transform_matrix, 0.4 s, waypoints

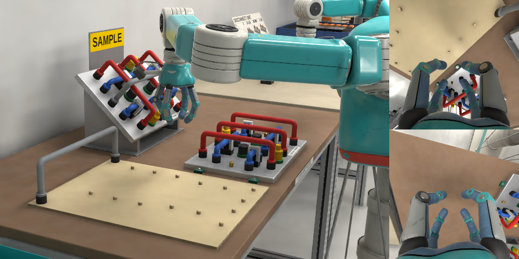R 336 -363 153, 0 0 -100, 54 84 0, 41, tips 0 -27 123, 27 0 124, 0 27 123, -27 0 123. L 483 244 142, -1 0 -100, 100 -2 -1, 41, tips 0 27 123, 27 0 123, 0 -27 123, -28 0 124. Base. Camera -67 1396 477, 38 -88 -27, -91 -41 3
right matrix: -0.844 0.536 -0.001 0.336 0.536 0.844 -0.003 -0.363 -0.001 -0.003 -1.000 0.153; gripper: 0.041; thumb: 0.000 -0.027 0.123; index: 0.027 0.000 0.124; middle: 0.000 0.027 0.123; ring: -0.027 0.000 0.123
left matrix: 0.018 1.000 -0.012 0.483 1.000 -0.018 -0.001 0.244 -0.001 -0.012 -1.000 0.142; gripper: 0.041; thumb: 0.000 0.027 0.123; index: 0.027 0.000 0.123; middle: 0.000 -0.027 0.123; ring: -0.028 0.000 0.124
base: 0.000 0.000 0.000

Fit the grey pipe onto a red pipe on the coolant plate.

right matrix: -0.844 0.536 -0.001 0.337 0.536 0.844 -0.003 -0.363 -0.001 -0.003 -1.000 0.153; middle: 0.000 0.028 0.123; ring: -0.026 0.000 0.123
left matrix: 0.447 0.894 -0.001 0.541 0.894 -0.447 0.003 0.309 0.002 -0.002 -1.000 0.144; ring: -0.027 0.000 0.123
